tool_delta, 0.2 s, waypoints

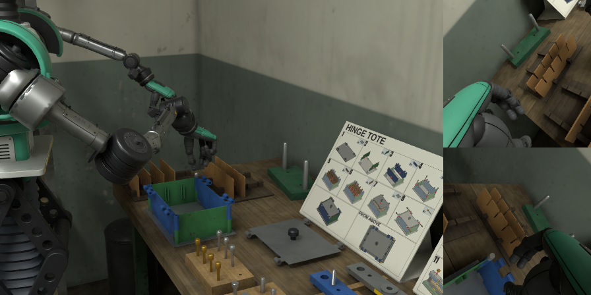R -69 525 1483, 4 100 2, 60 -4 80, 27, tips 15 26 124, 23 68 126, 6 68 126, -10 40 66, -22 39 59. L -194 463 1764, 0 100 0, -100 0 1, 31, tips 15 -24 124, 23 -70 125, 6 -70 125, -10 -40 66, -21 -39 59. Base. Camera 664, 0 31 95, 100 0 0

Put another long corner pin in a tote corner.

R459466500501501503501t500500500i500500500m500500500r500500500l501500500 L501500499500500500499t500500500i500500500m500500500r500499500l500500500 B500500500
